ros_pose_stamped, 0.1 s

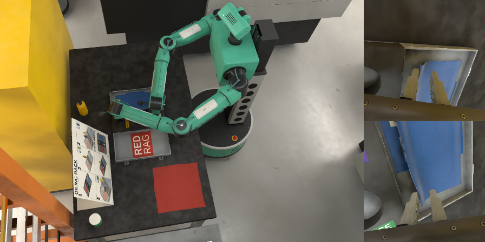R 544 180 40, -1 -47 -89, -1 -89 47, 20. L 762 183 37, 0 -46 -89, 0 -89 46, 20. Base. Camera 643 1214 1842, -12 -44 -89, -99 16 6
right_pose: {position: {x: 0.5436, y: 0.1805, z: 0.0397}, orientation: {x: 0.971, y: -0.004, z: -0.004, w: 0.240}}
right_gripper: {position: 0.0196}
left_pose: {position: {x: 0.7620, y: 0.1828, z: 0.0371}, orientation: {x: 0.971, y: -0.001, z: -0.001, w: 0.239}}
left_gripper: {position: 0.0205}
base: {forward: 0.0000, left: 0.0000, turn_left: 0.000}

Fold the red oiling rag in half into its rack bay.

right_pose: {position: {x: 0.5428, y: 0.1877, z: 0.0549}, orientation: {x: 0.975, y: -0.004, z: -0.003, w: 0.222}}
right_gripper: {position: 0.0219}
left_pose: {position: {x: 0.7612, y: 0.1884, z: 0.0541}, orientation: {x: 0.975, y: -0.001, z: 0.000, w: 0.222}}
base: {forward: -0.0001, left: 0.0000, turn_left: 0.000}
